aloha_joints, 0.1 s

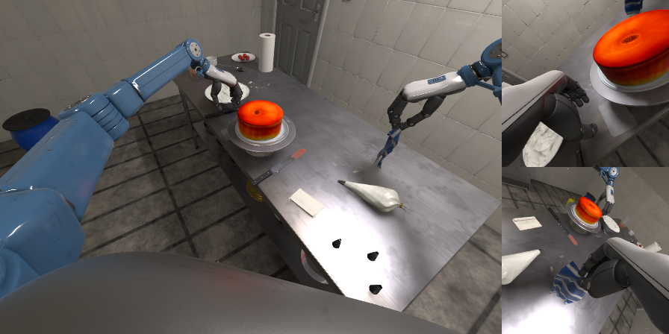R joints 66 39 -36 63 89 -96 -61, 847 -378 209, 0 0 -100, 21 98 0, 0, tips 23 63 173, 30 81 178, 6 76 176, -18 75 172, -39 78 155. L joints 75 37 -65 54 95 -67 -43, 948 331 133, 0 0 -100, -61 79 0, 60, tips 21 -26 177, 30 -107 178, 6 -107 178, -18 -108 172, -39 -110 155. Torso joints 382. Camera 137 18 653, 65 16 -75, 23 -97 0
[1.311, 0.645, -1.129, 0.937, 1.666, -1.170, -0.758, 0.44, 0.021, -0.026, 0.177, 0.030, -0.107, 0.178, 0.006, -0.107, 0.178, -0.018, -0.108, 0.172, -0.039, -0.110, 0.155, 1.155, 0.682, -0.634, 1.106, 1.548, -1.682, -1.067, 0.00, 0.023, 0.063, 0.173, 0.030, 0.081, 0.178, 0.006, 0.076, 0.176, -0.018, 0.075, 0.172, -0.039, 0.078, 0.155, 0.382]

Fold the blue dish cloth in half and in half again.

[1.311, 0.645, -1.129, 0.936, 1.666, -1.171, -0.758, 0.44, 0.021, -0.026, 0.177, 0.030, -0.107, 0.178, 0.006, -0.108, 0.178, -0.018, -0.108, 0.172, -0.039, -0.110, 0.155, 1.198, 0.670, -0.639, 1.055, 1.549, -1.724, -1.094, 0.00, 0.023, 0.077, 0.167, 0.029, 0.069, 0.174, 0.006, 0.073, 0.175, -0.018, 0.075, 0.172, -0.039, 0.079, 0.155, 0.381]
